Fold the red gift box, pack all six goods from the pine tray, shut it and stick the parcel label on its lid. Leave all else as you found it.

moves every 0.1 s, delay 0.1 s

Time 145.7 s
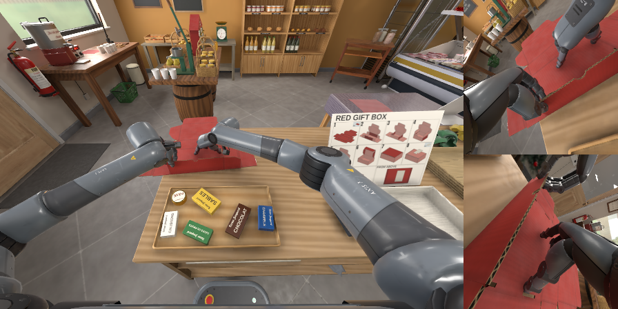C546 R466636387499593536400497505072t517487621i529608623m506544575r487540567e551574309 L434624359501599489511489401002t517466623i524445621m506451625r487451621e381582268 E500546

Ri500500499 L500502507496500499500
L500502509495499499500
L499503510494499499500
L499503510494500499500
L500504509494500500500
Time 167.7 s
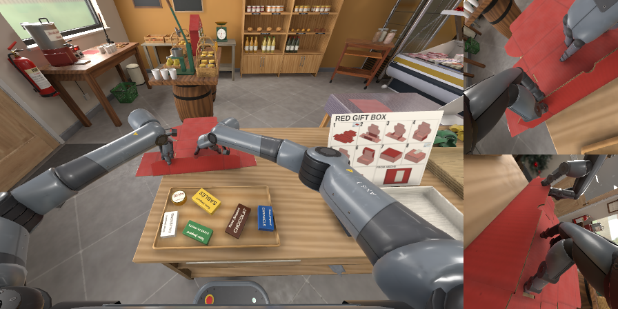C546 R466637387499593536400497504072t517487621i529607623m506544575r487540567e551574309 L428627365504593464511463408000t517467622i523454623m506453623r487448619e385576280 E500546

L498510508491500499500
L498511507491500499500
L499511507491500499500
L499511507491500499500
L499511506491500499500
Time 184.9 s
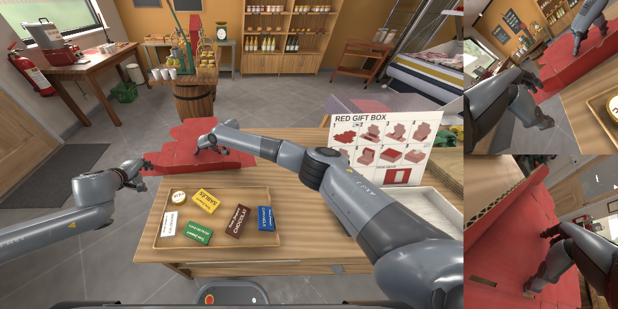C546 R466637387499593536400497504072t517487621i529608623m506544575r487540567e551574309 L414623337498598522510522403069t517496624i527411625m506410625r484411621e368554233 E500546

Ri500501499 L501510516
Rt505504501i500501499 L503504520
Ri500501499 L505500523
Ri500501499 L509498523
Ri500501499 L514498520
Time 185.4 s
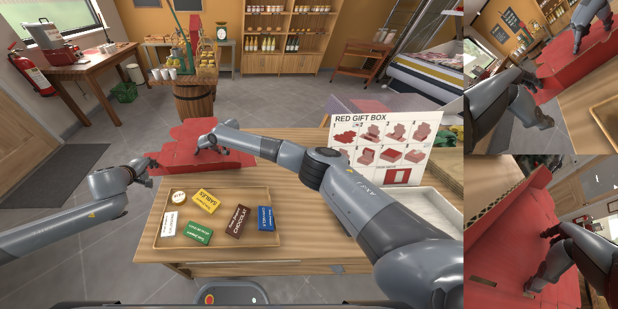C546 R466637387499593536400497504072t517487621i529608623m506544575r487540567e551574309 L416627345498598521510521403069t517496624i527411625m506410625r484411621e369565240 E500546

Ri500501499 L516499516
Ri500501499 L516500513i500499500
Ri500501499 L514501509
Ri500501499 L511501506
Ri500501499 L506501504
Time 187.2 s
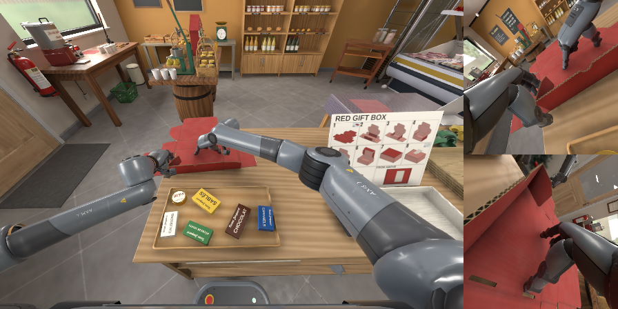C546 R466637387499593536400497504072t517487621i529608623m506544575r487540567e551574309 L432626353498598521510521403054t517489624i527419625m506419625r484420621e374579252 E500546

L510501502t500496500m500505500r500505500
L508501502t500496500m500505500r500505500
L505502502t500496500m500505500r500505500
L502502502t500496500m500505500r500505500
Lt500496500m500506500r500504500
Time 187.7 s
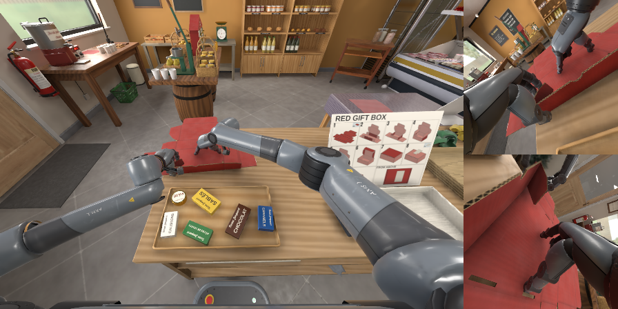C546 R466637387499593536400497504072t517487621i529608623m506544575r487540567e551574309 L437625353498598521510522403045t517484624i527417625m506427625r485427621e376582255 E500546

Ri500500499 Lt500496500m500506500r500504500
Lt500496500m500506500r500504500
Lt500496500m500506500r500504500
Lt500495500m500501500r500504500
Lt500495500r500504500
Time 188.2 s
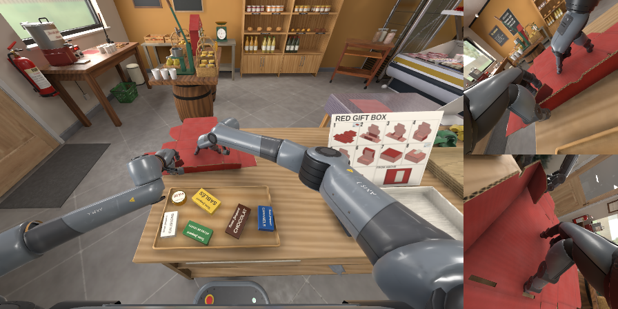C546 R466637387499593536400497504072t517487621i529607623m506544575r487540567e551574309 L437625353498598521510522403035t517478624i527417625m506436625r486434621e376582255 E500546

Lt500495500r500504500
Lt500496500r500504500
Lt500499499i500501500m500502499r500495500
Lt500496499i500503500m500503499
hold
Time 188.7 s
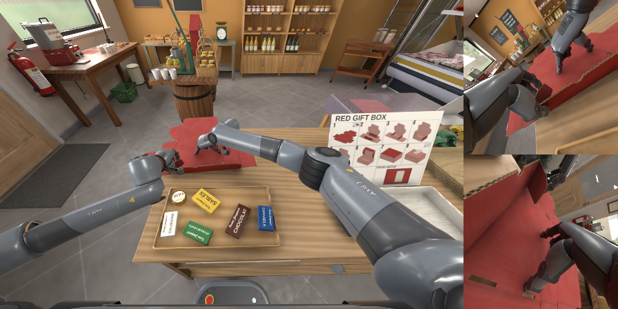C546 R466637387499593536400497504072t517487621i529607623m506544575r487540567e551574309 L437625353498598521510521403030t517473624i527418625m506435625r486438621e376582255 E500546

Lt500495499i500503500m500503499
Li500503500m500503499r500501500
Lt501496499
Lt501496499m500503499
Lt501496499m500503499
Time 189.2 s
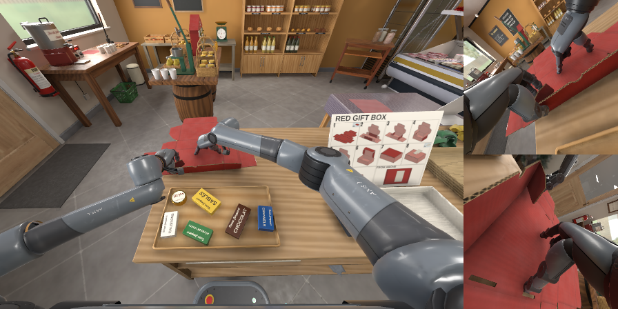C546 R466637387499593536400497504072t517487621i529607623m506544575r487540567e551574309 L437625353498598521510521403025t517471623i526422625m506437624r486433621e376582255 E500546

Lt500495499i500501499
Lm500503499
Li500501500r500501500
Lm500504499
hold
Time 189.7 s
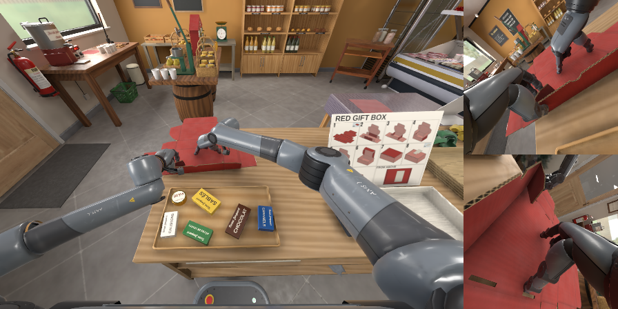C546 R466637387499593536400497504072t517487621i529607623m506544575r487540567e551574309 L437625353498598521510521403022t517469623i526423624m506438624r486434621e376582255 E500546

Li500501500
Lt501496499r500501500
Li500501500
hold
Ri500501499
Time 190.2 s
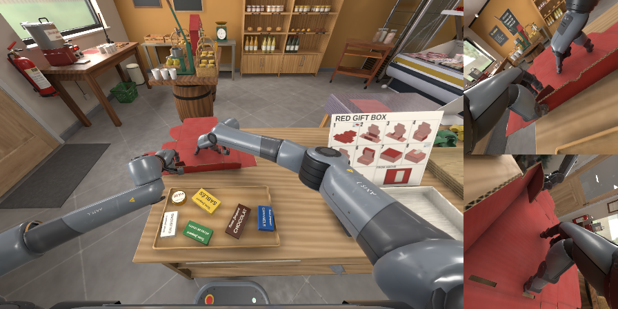C546 R466637387499593536400497504072t517487621i529607623m506544575r487540567e551574309 L437625353498598521510521403020t517468623i526424624m506439624r486435621e376582255 E500546

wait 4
Li500501500
hold
Rt504504501
Lt500497500i500499500
hold
Lm500503500r500501500
Li500501500
Lt501496499
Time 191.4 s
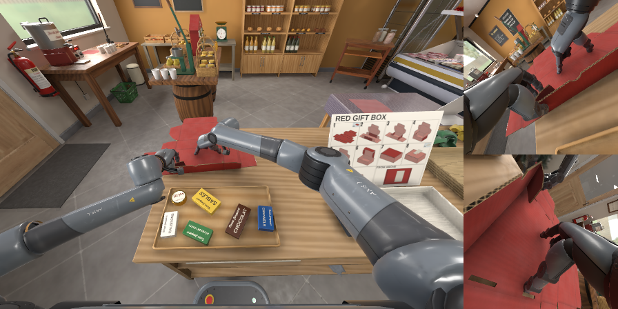C546 R466637387499593536400497504072t517487621i529607623m506544575r487540567e551574309 L437625353498598521510522403020t517468623i526424624m506440625r486436621e376582255 E500546

Lm500503499r500501500
Li500501500m500503499
hold
Lt500496499m500503499
hold
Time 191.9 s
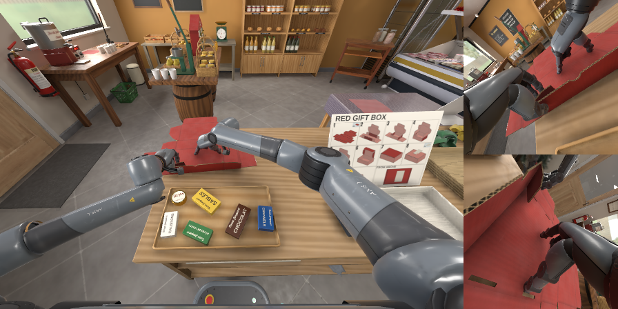C546 R466637387499593536400497504072t517487621i529607623m506544575r487540567e551574309 L437625353498598521510521403018t517468623i526426624m506441625r486437621e376582255 E500546

Lr500501500
hold
hold
Ri500500499 Lm500503499
hold
hold
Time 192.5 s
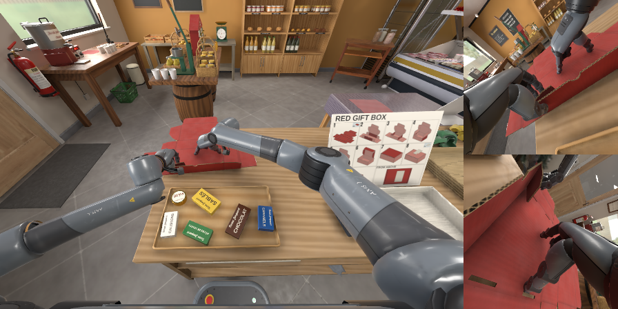C546 R466637387499593536400497504072t517487621i529607623m506544575r487540567e551574309 L437625353498598521510521403017t517467623i526426624m506441624r486438621e376582255 E500546

hold
hold
Ri500501499
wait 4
Lt501496499
hold
hold
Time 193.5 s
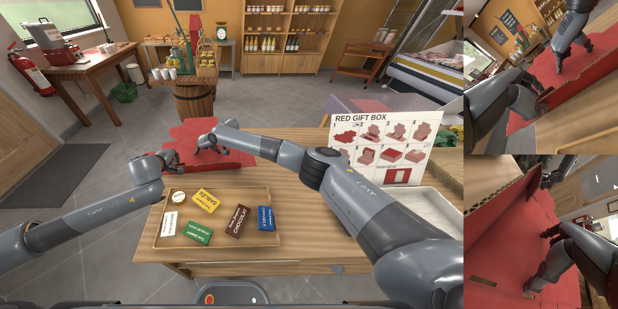C546 R466637387499593536400497504072t517487621i529607623m506544575r487540567e551574309 L437625353498598521510521403016t517467623i526426624m506442624r486438621e376582255 E500546

hold
hold
hold
hold
hold
hold
hold
Rt505504501
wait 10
Lm500503499
Ri500501499
hold
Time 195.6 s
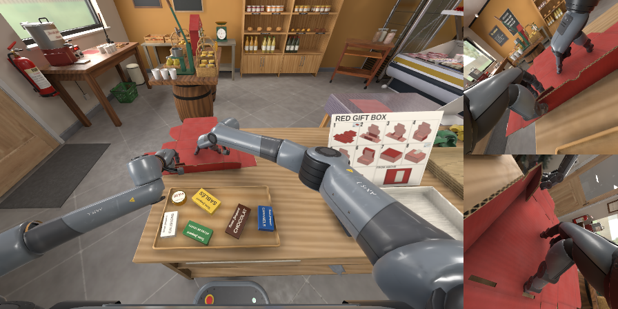C546 R466637387499593536400497504072t517487621i529607623m506544575r487540567e551574309 L437625353498598521510521403016t517467623i526426624m506442624r486438621e376582255 E500546

Li500501500
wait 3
R501512500
R501509501 Lt501493499i500502500m500503499
R501505501 Lt501491498i500503499m500504498
R501501500t504504501 Lt501491498i500503499r500501500
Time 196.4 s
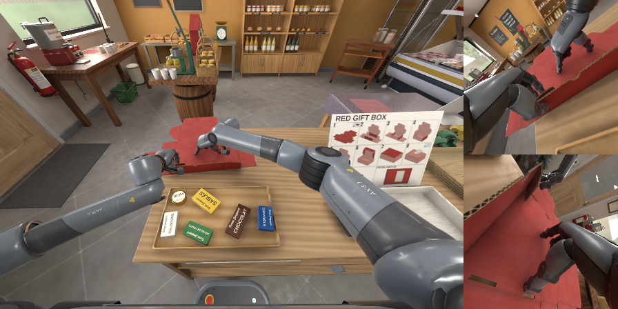C546 R466637387499593536400497504071t517487621i529607623m506544575r487540567e551574309 L437625353498598521510521403014t517466623i526427624m506443624r486438621e376582255 E500546

R500497500 Li500503499m500505498
R500494500i500501499 Li500502500m500505498
R500493500t499500501 Lr500501500
R500495500t496497500i500501499 Lt501494498i500501500m500506498
R500497500t496496500i500501500 Lt501491497i500503499m500507497
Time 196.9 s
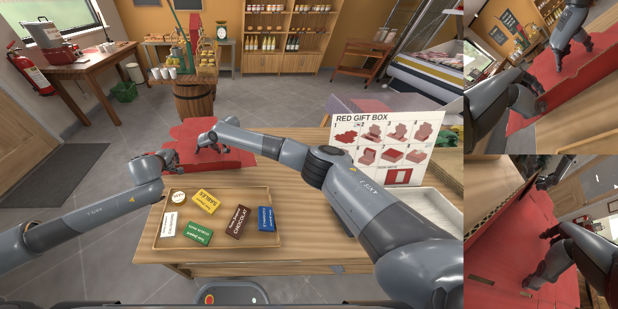C546 R467634386499594535400497504067t520490622i529604624m506544575r487540567e553573309 L437625353498598521510521403008t517462622i526432624m506443624r486439621e376582254 E500546

Lt501489496i500504499m500508497
Lt502486495i500504499m500508496
Lt502484494i500504499m500509496
Lt502483493i500504499m500510495
Lm500511495
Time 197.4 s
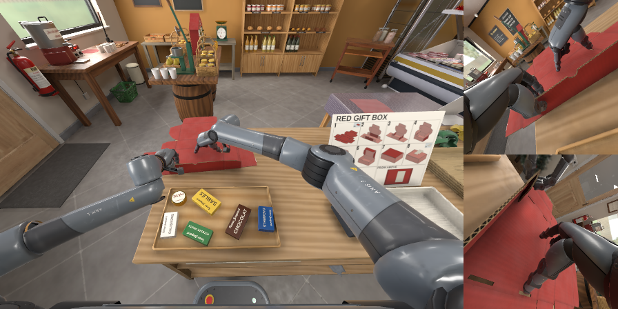C546 R467634386499594535400497504071t517487622i529605624m506544575r487540567e553573309 L437626353498598521510521403004t517460622i525436622m506443624r486440621e376582254 E500546

Lt502483493i500504499m500513494r500502500
Lm500514494
L500500499
L501499498
L501499498
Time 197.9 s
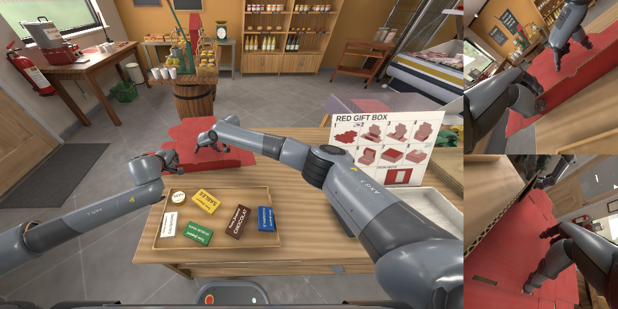C546 R467634386499594535400497504071t517487622i529605624m506544575r487540567e553573309 L437626353498598521510521403002t517460622i525438622m506443625r486441621e376582254 E500546

L500499499
hold
hold
R500500498 L500500497
R500500495 L500500494
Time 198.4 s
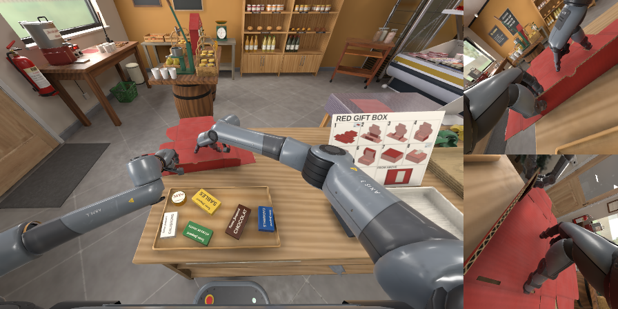C546 R467634386499594535400497504071t517487622i529605624m506544575r487540567e553573309 L437625352498598521510521403002t517460622i525438622m506443625r486442621e376582254 E500546

R500500492 L499499492
R499500490 L499499491
R499501490 L500499491
R500501490 L500500491
R500500489 L500500491t501485495r500501500
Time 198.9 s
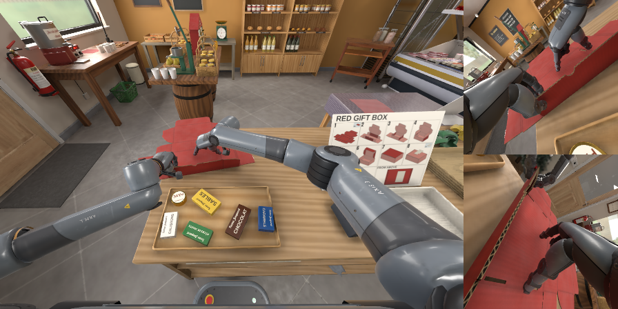C546 R466634382499594535400497504071t517487622i529605624m506544575r487540567e556573308 L437625348498598521510521403002t517460622i525438622m506444625r486442621e375581251 E500546

R500500489 L500500491t501490497i500501500m500511495
R500499490 L500500491
R499499490e507497500 L500500491
R500500490e507498499 L500500491t500487496i500503500m500512495r500501500
R500500490e506500498 L500500491t500488496i500502500m500511495
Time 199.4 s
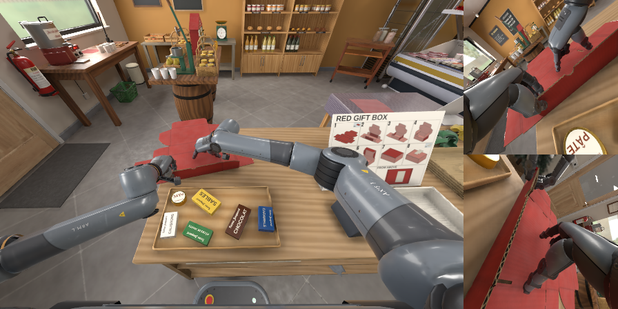C546 R466634376499594535400497504071t517487622i529605624m506544575r487540567e561573308 L437625343498598521510521403003t518461623i525437622m506444625r486442621e373579247 E500546

R500500491 L500500492i500503499
R501501492 L499500492m500511495
R501500494 L499500494
R500500495 L500500496
L500500497
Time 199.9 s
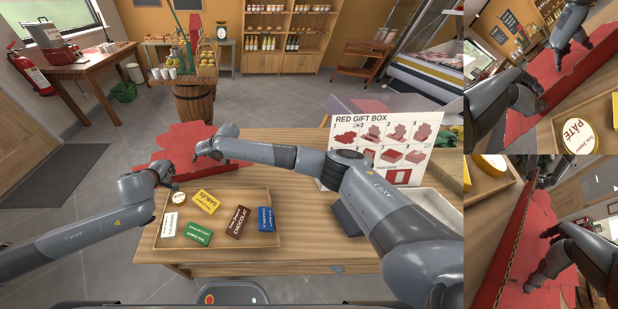C546 R466634372499594535400497504071t517487622i529605624m506544575r487540567e564575307 L436626339498598521510521403003t518461623i525438623m506445625r487443620e372578244 E500546

R500500499
L500500500
hold
hold
R498500502
R495500504
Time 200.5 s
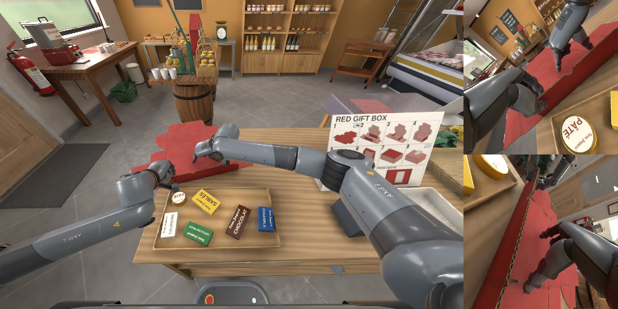C546 R466634371499594535400497504071t517487622i529605624m506544575r487540567e564575307 L436626338498598521510521403003t518461623i525438623m506445625r487443620e372578244 E500546

R491500506
R490500508
R491501507
R493502506
R494503505
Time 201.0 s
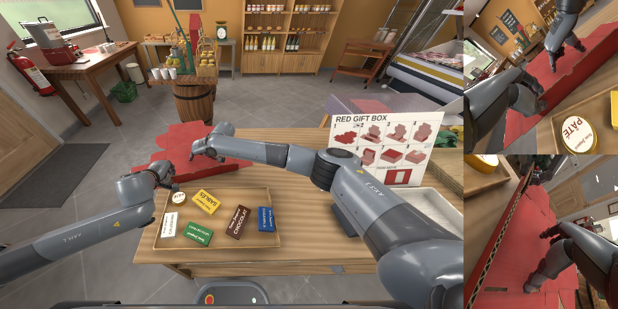C546 R462635375499594535400497504071t517487622i529605624m506544575r487540567e558574308 L437626338498598521510521403003t518461623i525438622m506445625r487443620e372578244 E500546

R496503504
R498501502
R499500501 Lt499488495
hold
hold
